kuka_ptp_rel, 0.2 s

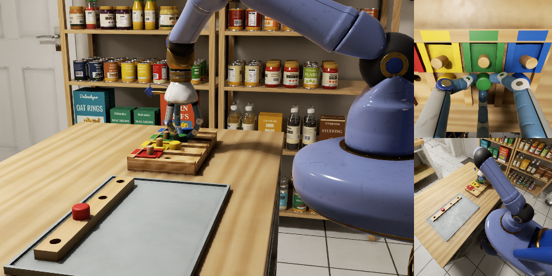R joints 2 58 -45 81 45 60 63, 539 -265 50, 0 1 -100, -50 -87 -1, 27, tips 0 -20 147, 19 11 147, -20 11 146. Torso joints 528. Base. Camera 227 916 384, 19 -94 -27, -98 -20 0

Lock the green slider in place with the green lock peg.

GRIP(29.1)
SET_thumb({thumb_x 0.0, thumb_y -2.0, thumb_z -0.4})
SET_index({index_x 0.3, index_y 1.2, index_z 0.2})
SET_middle({middle_x -0.9, middle_y 1.5, middle_z -0.5})
